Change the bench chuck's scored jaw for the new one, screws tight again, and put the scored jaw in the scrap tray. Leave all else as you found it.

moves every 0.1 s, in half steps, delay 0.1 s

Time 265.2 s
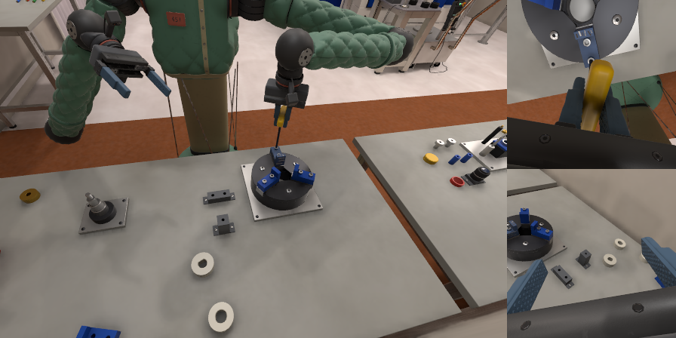C550 R449577369572536440457456421110e332653423 L532609387500600500401500515017e631574461

L496498502500390500500e497500494
L497498501500392500500
L497498501499392502500
L497498501499390502500
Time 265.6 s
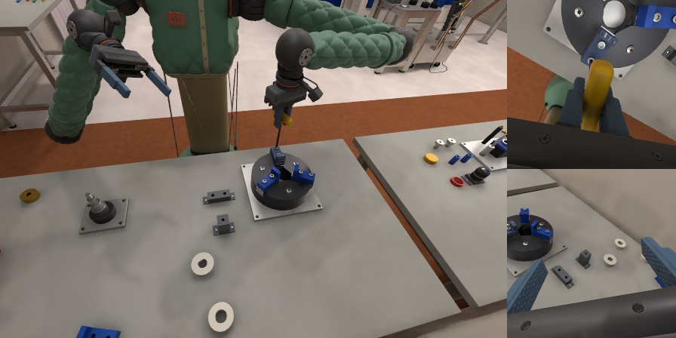C550 R449577369572536440457456421110e332653423 L532609387500600500422500437017e631574461

L497498501499394502500
L497498501500392500500e497502494
L497498501500390500500
L497496501499400502500
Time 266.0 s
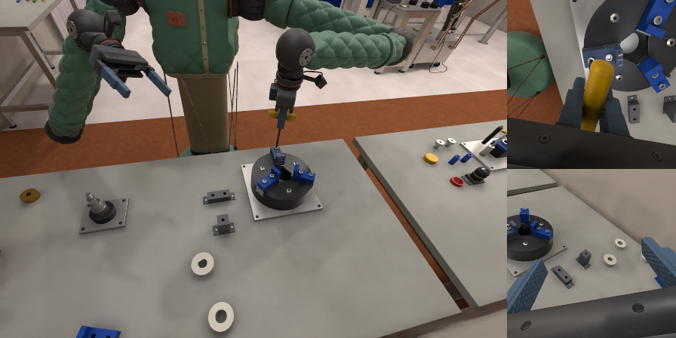C550 R449577369572536440457456421110e332653423 L532609387500600500493500400017e631575461

L497488501
L497482501499504502500
L496484502498554499500
L496490502498588499500
